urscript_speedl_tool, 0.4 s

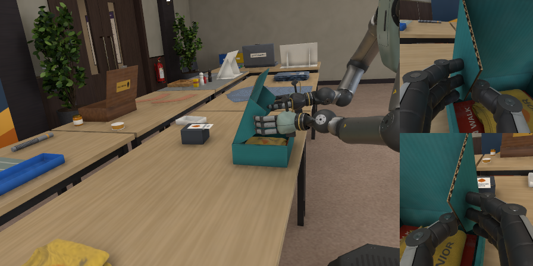R 288 310 1315, -99 11 12, 12 1 99, 0, tips 0 -10 145, 23 7 146, 0 6 147, -23 15 143. L 190 310 1068, -78 11 62, 62 -1 78, 0, tips 0 6 146, 23 -11 146, 0 -10 147, -23 -15 143. Base. Camera 480, -3 30 96, 100 9 0

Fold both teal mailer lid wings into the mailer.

speedl(in_tool([-0.005, 0.000, -0.003, -0.06, -0.01, 0.01]), a=5) # right
rq_move(254) # right
set_thumb([0.000, 0.000, 0.000]) # right
set_index([0.000, 0.000, 0.000]) # right
set_middle([0.000, 0.000, 0.000]) # right
set_ring([0.000, 0.000, 0.000]) # right
speedl(in_tool([-0.006, 0.001, -0.004, 0.00, 0.00, 0.00]), a=5) # left
rq_move(255) # left
set_thumb([0.000, 0.000, 0.000]) # left
set_index([0.000, 0.000, 0.000]) # left
set_middle([0.000, 0.000, 0.000]) # left
set_ring([0.000, 0.000, 0.000]) # left
set_base([0.000, 0.000, 0.000])
